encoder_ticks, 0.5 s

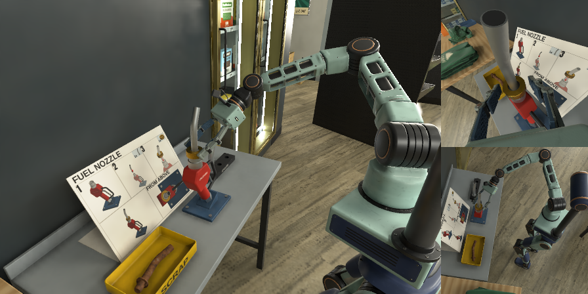R joints 46 66 77 107 -20 32 115, 525 262 281, 8 80 -59, 100 -9 1, 73. Torso joints 380. Camera -152 719 720, 68 -56 -47, -64 -77 0
2576,2795,2924,3267,1826,2408,3357,73,380

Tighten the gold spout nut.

2362,2905,2903,2857,1867,2916,3056,40,379
